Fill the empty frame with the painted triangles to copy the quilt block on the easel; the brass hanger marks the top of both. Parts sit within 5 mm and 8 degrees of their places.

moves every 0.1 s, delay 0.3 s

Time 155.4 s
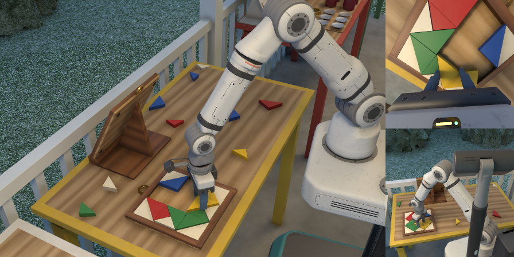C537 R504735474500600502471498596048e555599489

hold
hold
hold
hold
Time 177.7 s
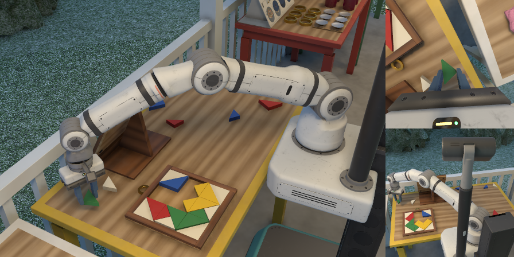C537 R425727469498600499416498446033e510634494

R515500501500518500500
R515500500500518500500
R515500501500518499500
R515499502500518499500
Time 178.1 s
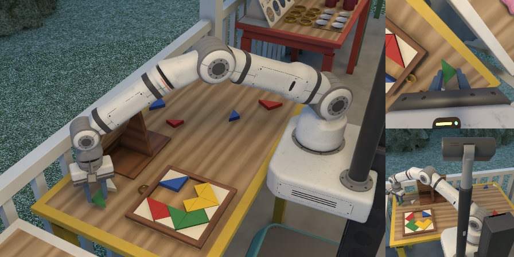C537 R432726469498600500404498472033e513626494

R515499502500518500500
R515499501500518500500
R515499501500518500500
R515500501500518500500
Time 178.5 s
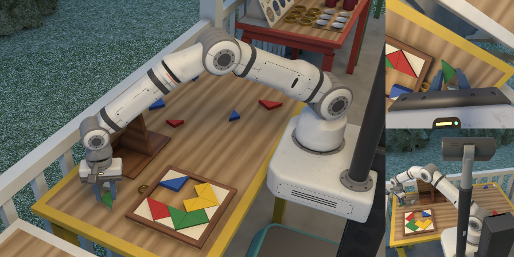C537 R438726470498600500400498499033e516621494

R516500500500518500500
R517500500500518499500
R516499500500518499500
R515499500500519500500
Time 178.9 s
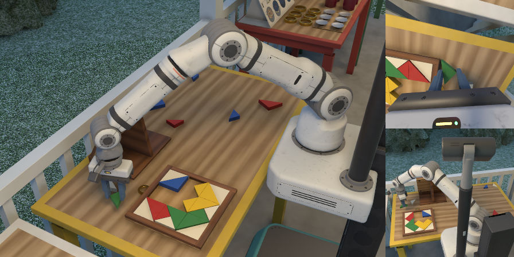C537 R445726471498600501404498527033e520615494

R515499500500519500500
R516499501500518500500
R516500501500518500500
R515500501500518500500
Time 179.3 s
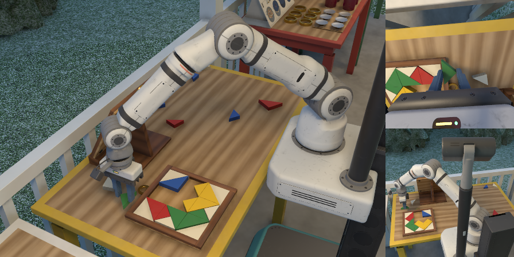C537 R451726471498600501415498553033e523611494

R515500502500518499500
R515499502500518499500
R516499501500518500500
R516500501500518500500
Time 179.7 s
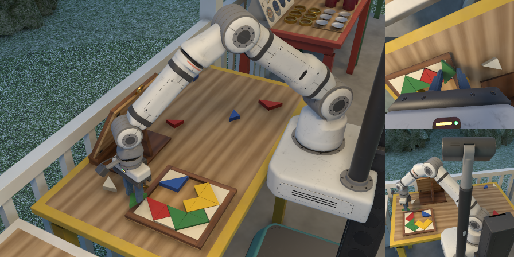C537 R458726472499600502432498574033e527607495

R516499501500518500500
R515500500500518500500
R514499500500518500500
R514499501500518499500
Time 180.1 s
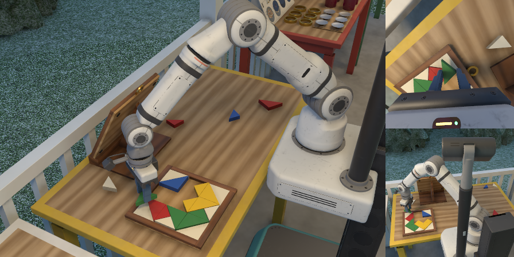C537 R465726472500600502455498589033e530603495

R514500502500519499500
R514500501500519500500
R516499500500518500500
R517499500500518500500
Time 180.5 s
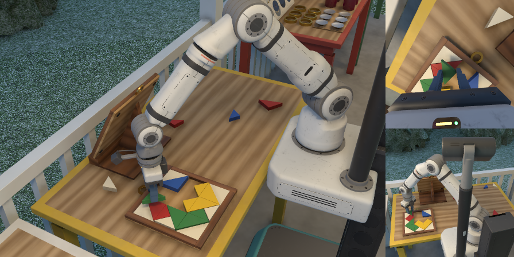C537 R472726473501600502482498598033e533600495

R517500500500518500500
R517501500500518500500
R516501501500518500500
R516500502500518500500
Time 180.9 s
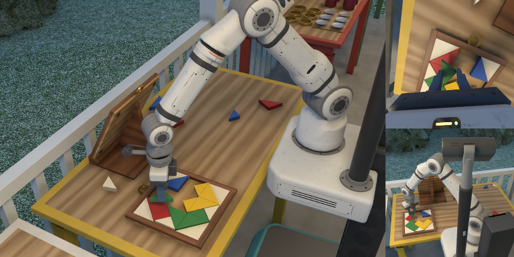C537 R478726473501600502506498600033e536598495

R515502501500517500500
R513504500500515500500
R509508500500511500500
R506512500500508499500
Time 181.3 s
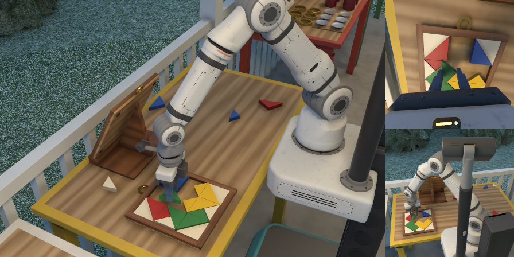C537 R486726473501600501536498593033e540594495

R503512500
R501509499500501500500
hold
R500501500
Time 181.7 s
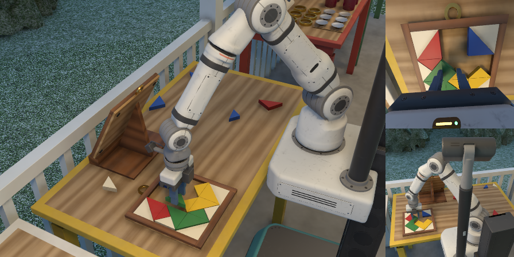C537 R489731473502600501547498588033e539596494

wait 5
R500500501
R500501501
R501502501
R501503500
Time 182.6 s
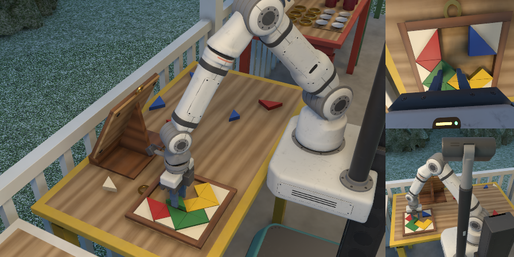C537 R489732473502600501547498588033e538596493

R500503500
R499503500
R499503501
R500503501
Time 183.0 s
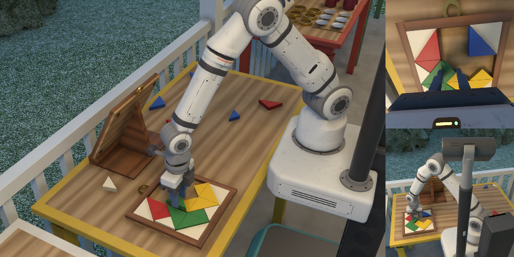C537 R489733473502600501547498588033e537597493

R501502500
R502501498
R502501497
R502500498
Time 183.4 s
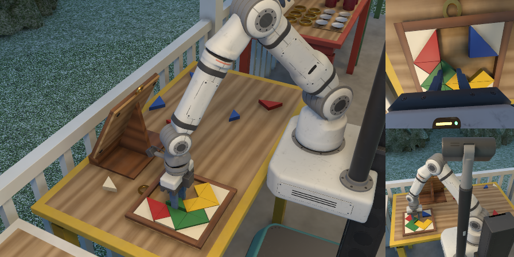C537 R489734473502600501547498588033e537598493

R501500499
hold
hold
hold
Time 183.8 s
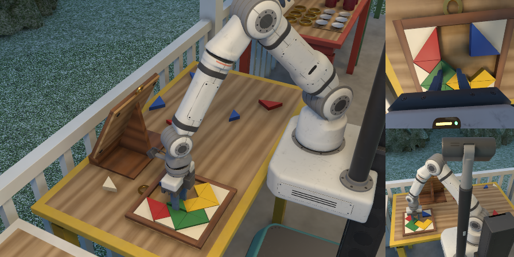C537 R490735473502600501547498588033e537598493

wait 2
R501500500
R501500499
hold
R501500499
hold
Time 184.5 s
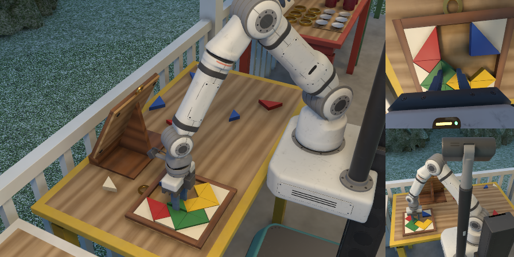C537 R490735472502600501547498588033e537598492

hold
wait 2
R500499500500500500516
hold
hold
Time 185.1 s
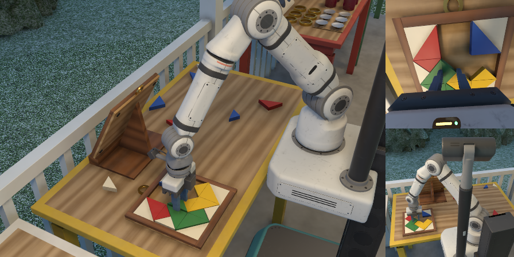C537 R490735472502600501547498588033e537598492

hold
hold
hold
hold
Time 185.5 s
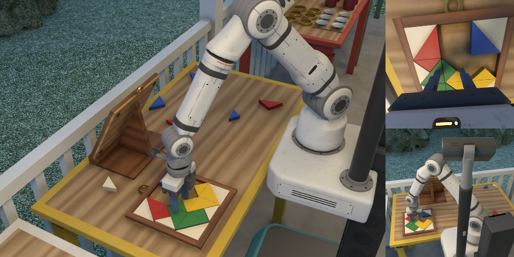C537 R490735472502600501547498588049e537598492

hold
R500497501
R500493501
R500488500
R500486500
R500490499
R500496500
hold
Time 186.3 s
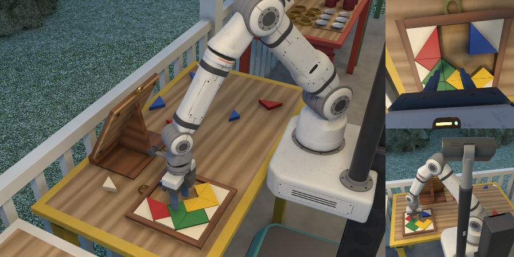C537 R490731472502600501547498588049e540595493

hold
R500496500
R499492500
R492490503500502501500
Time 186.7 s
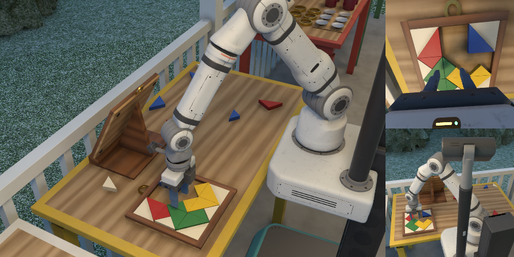C537 R490729472502600501547498588049e540595494

R483491507501505501500
R471495511501508501500
R462498514501510502500
R460499516502511503500
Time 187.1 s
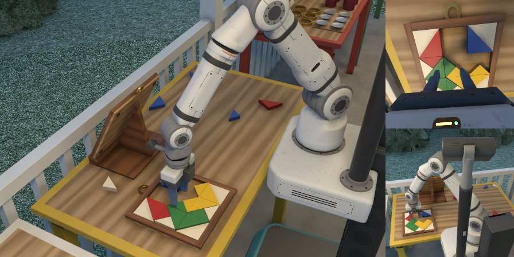C537 R488726473501600502549498587049e541594495

R461499516502511503500
R460500516502511503500
R458501518502511502500
R459501518502511502500
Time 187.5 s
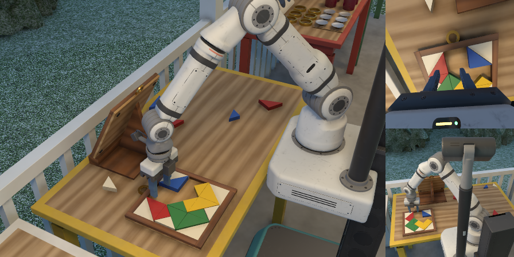C537 R472725479498600504562498579049e533599498

R461501518502511502500
R461501518503511503500
R461501520503511503500
R462504519502511502500
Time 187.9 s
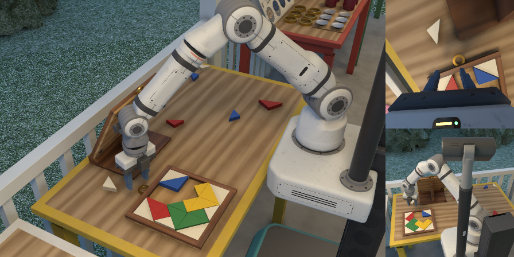C537 R457725486497600507573498569049e527605500

R465509516502510502500
R477517509502506501500
R490520503501502501500
R498516500
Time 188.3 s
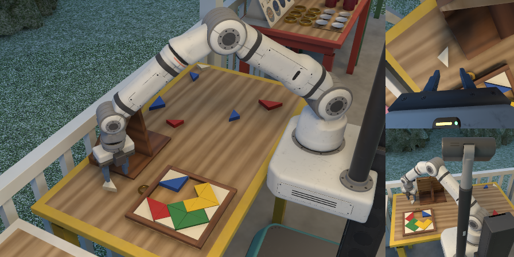C537 R438727495496599511584498554049e516617504

R500510500
R501506500
hold
hold
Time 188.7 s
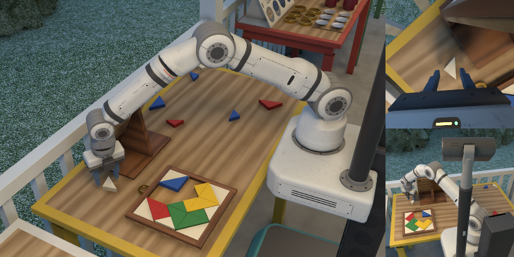C537 R434734497495599513586498551049e513623503

hold
R500499500
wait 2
R500499500
hold
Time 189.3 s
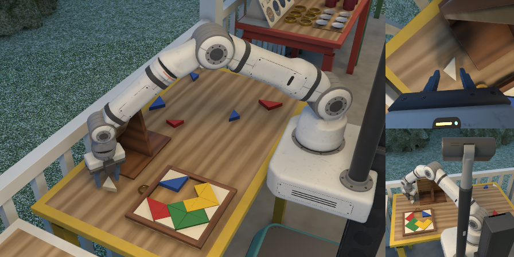C537 R434735497495599513586498551049e513623503

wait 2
R500501500500501500503
R499504501500501500495
R498507501
R498508501500500500490
R499507500
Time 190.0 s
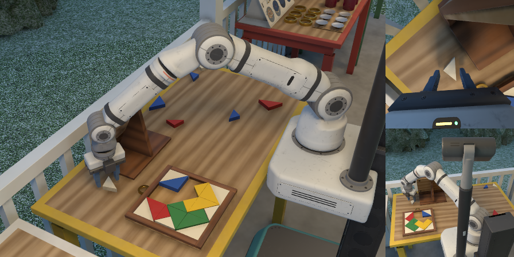C537 R434735497495599513587498550052e512624503

R500505500
hold
hold
R501500500
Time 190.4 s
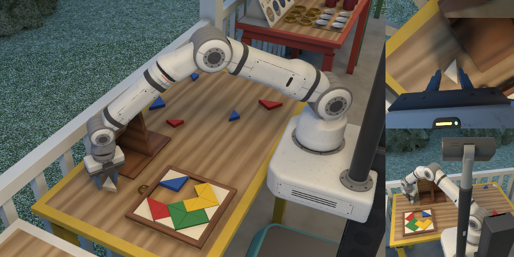C537 R433738497495599513587498550042e511626503

hold
hold
hold
R500500500
R501501500500500500487
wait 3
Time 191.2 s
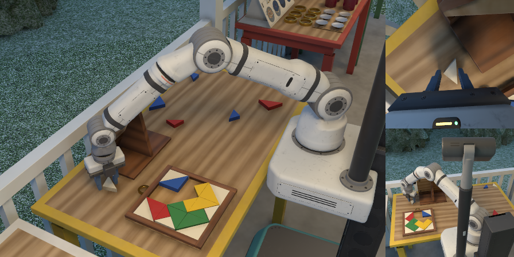C537 R433739497495599513587498550040e511626503

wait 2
R500497500
R499493500
R500486500
R500480500500499500500
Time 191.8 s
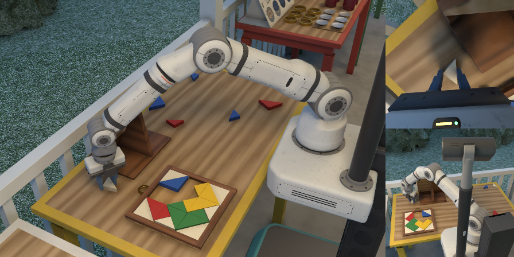C537 R433739497495599513587498550033e511626503

R503476499500495500500
R506475498500491500500
R510482498500487500500
R512490498500484499500
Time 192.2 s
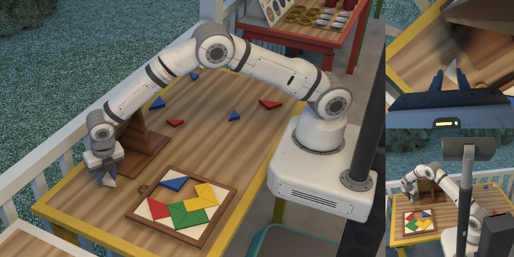C537 R433731497494599512585498553033e514621504

R511495497500482499500
R511496497500482500500
R512498497500482500500
R512498497500483500500
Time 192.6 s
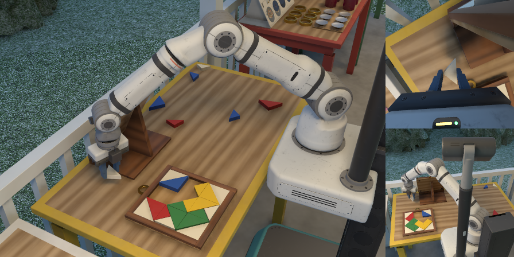C537 R438725496492599511571498571033e518614504

R511499497500483500500
R511500498500482500500
R511501498500482500500
R511501497500483500500
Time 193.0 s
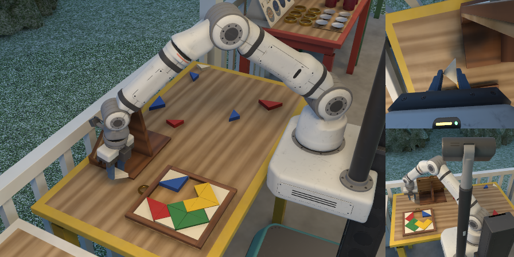C537 R442725495489599509549498587033e522609504

R511500496500483500500
R511500496500482500500
R512500497500482499500
R512499497500483499500
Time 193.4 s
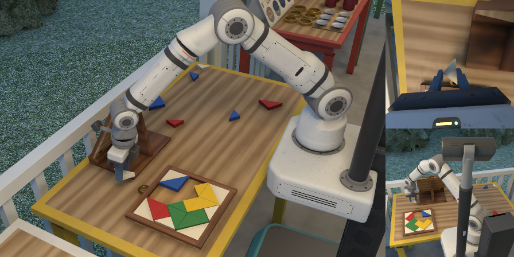C537 R447725494487599505525498597033e525606505

R512499497500483500500
R512499497500483500500
R512498498500482500500
R512499498500482500500
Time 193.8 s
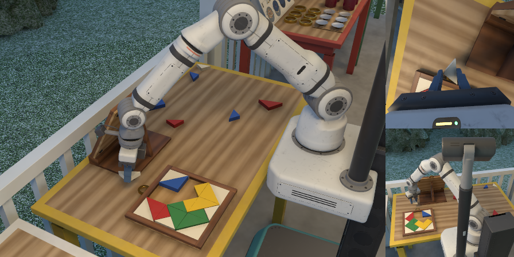C537 R452725492487599502498498600033e527603505

R511500497499483500500
R511500497499483500500
R512500497500482500500
R513500497500482500500
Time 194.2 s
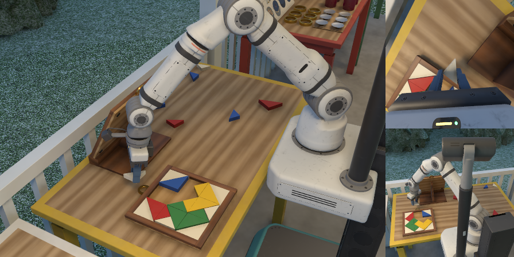C537 R457725491486599498472498596033e530600505

R513501497500483500500
R512501497500483500500
R512500497500482499500
R513500497500482500500
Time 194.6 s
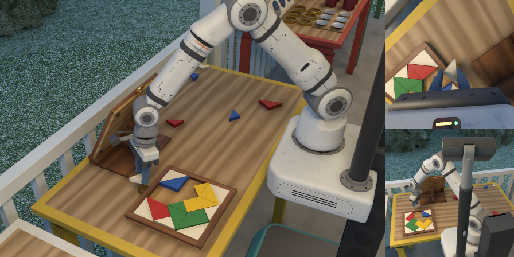C537 R461725489487599495450498587033e531599506

R512500498500483500500
R511500498500483500500
R510502498500483500500
R510504497500485500500
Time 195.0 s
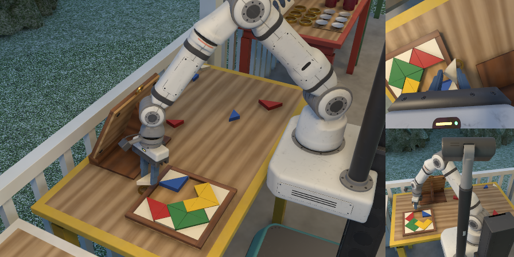C537 R467725488489599491427498568033e534597506

R507508498500489500500
R505512499500493500500
R502511499500496500500
R501508499
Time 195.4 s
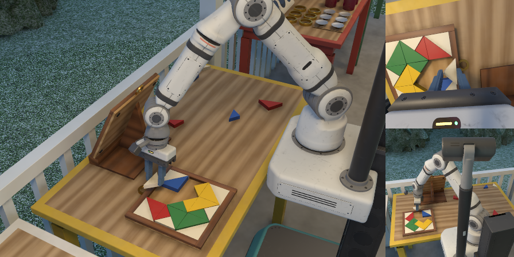C537 R471727487491599489414498550033e534597506

hold
hold
R500500500
hold
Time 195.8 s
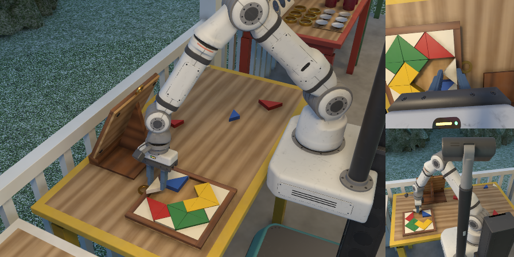C537 R471731486492599489412498547033e532598505

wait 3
R501500500
hold
R501501499
R501502499
R501503500
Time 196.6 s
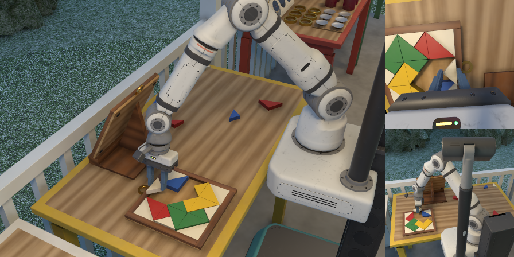C537 R471731486492599489412498547033e532598505

R501503500
R501504500
R500504500
R500503500
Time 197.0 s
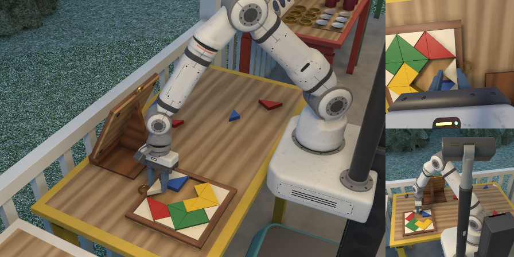C537 R472732486492599489412498547033e531599505

R500503500
R500503500
R500503500
R500503500
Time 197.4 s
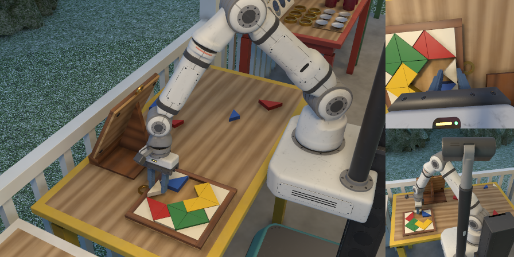C537 R472734486492599489412498547033e531600505

R500503500
hold
R500500501
hold
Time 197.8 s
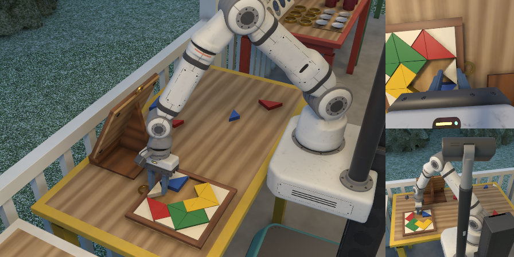C537 R472735486492599489412498547033e530601505

R499500501
hold
hold
hold
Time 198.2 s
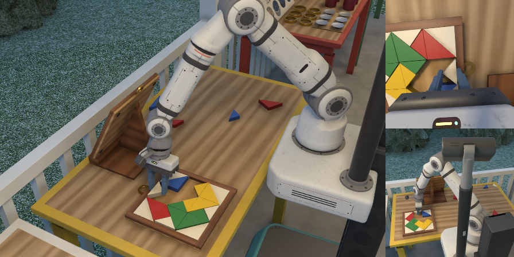C537 R472736486492599489412498547033e530601505

hold
hold
R500499500500500500516
hold
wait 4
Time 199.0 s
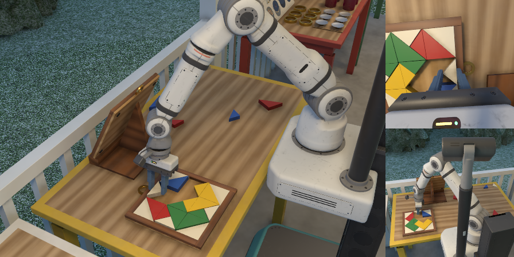C537 R471735487492599489412498547041e530601505

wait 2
R501497500
R501494499
R501490499
R501488499
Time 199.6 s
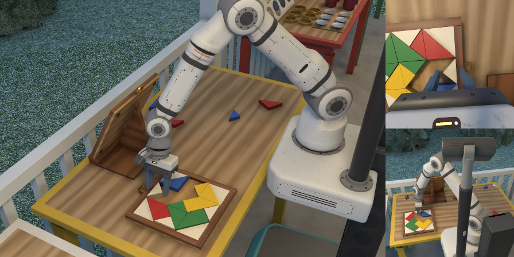C537 R472735487492599489412498547049e530600505

R500491500
hold
hold
hold
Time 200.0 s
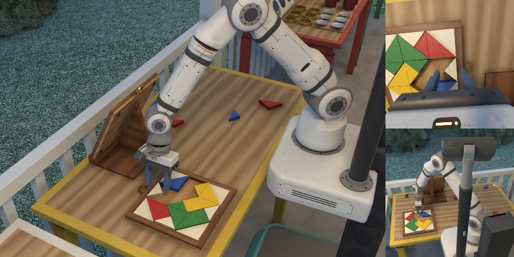C537 R472731486492599489412498547049e532598505

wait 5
R500496500
R500491501
R505487506500502500500
R512487513500504500500
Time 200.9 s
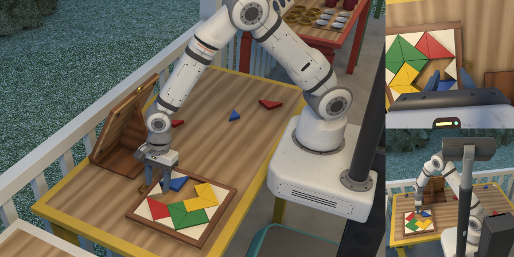C537 R472731486492599489412498547049e533598505

R521490523501506500500
R528495532501508499500
R528498538501509499500
R524499541501510499500
